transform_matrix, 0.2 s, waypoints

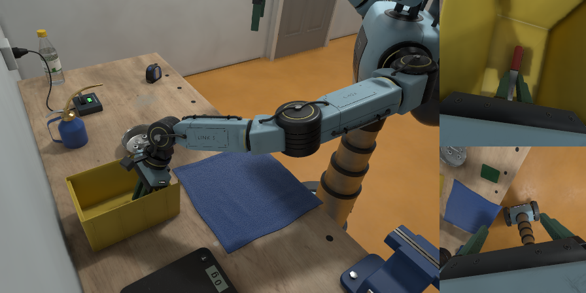R 419 48 1253, 0 0 -100, 0 -100 0, 110. L 626 520 920, 31 30 -90, 71 -70 1, 15. Camera 330 1015 1582, 14 -75 -65, -97 -22 5
right matrix: 1.000 0.000 0.000 0.419 0.000 -1.000 0.000 0.048 0.000 0.000 -1.000 1.253; gripper: 0.110
left matrix: 0.634 0.710 0.308 0.626 0.643 -0.705 0.301 0.520 0.431 0.007 -0.902 0.920; gripper: 0.015

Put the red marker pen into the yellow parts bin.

left matrix: 0.634 0.709 0.310 0.626 0.642 -0.705 0.301 0.520 0.432 0.008 -0.902 0.906; gripper: 0.009
